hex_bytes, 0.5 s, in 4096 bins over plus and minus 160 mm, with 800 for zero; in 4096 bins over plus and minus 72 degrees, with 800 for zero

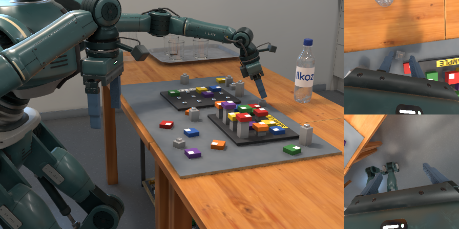R -135 335 907, 0 100 0, -21 0 -98, 110. L 318 508 1580, 37 93 -1, -4 0 -100, 43. Base. Camera 1308, 0 35 94, 100 0 0

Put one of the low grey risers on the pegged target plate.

8008008008008008000007757D79848008008009B9800800800
